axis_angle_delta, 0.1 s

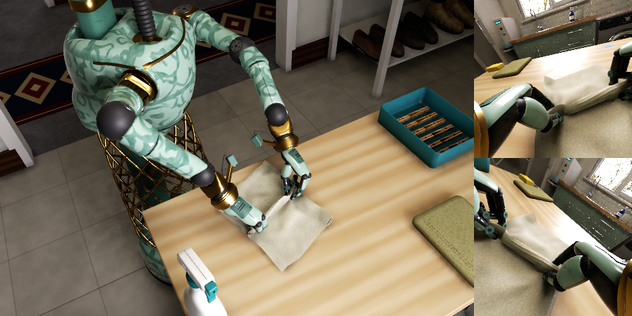R 419 -305 791, 12 22 -97, 91 -42 2, 0, tips 14 33 102, 14 45 103, 5 38 52. L 472 -196 790, -13 -47 -88, -96 28 -1, 0, tips 15 -34 103, 14 -46 103, 6 -38 53. Camera 591 -831 1626, -25 63 -73, 95 31 -6

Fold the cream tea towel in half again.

right position: 0.0 0.0 -0.4; rotation: 0.16 0.99 -0.03 0.2; thumb: 0.3 3.0 -1.7; index: 0.6 -2.9 -1.8; middle: 0.0 0.0 0.0
left position: -0.1 -0.1 -0.5; rotation: 0.68 0.68 -0.29 0.5; thumb: 0.3 -3.1 -1.8; index: 0.6 2.9 -1.8; middle: 0.0 0.0 0.0
